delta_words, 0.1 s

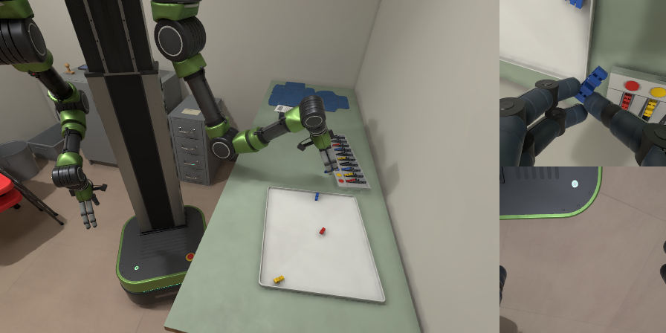R -617 824 711, 7 99 -13, 33 -15 -93, 126, tips 0 -75 146, 12 74 147, -12 74 147. L 309 548 703, 43 84 -33, 15 30 94, 0, tips 0 9 145, 12 -10 147, -12 -2 145. Base. Camera 1476, 2 62 79, 100 -3 0

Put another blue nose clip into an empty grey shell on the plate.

R right 0t500500500i500500500m500500500 L right 51 down 7 away 65 tipnear 3 ccw 15t500495498i500508497m500501500 B500500500
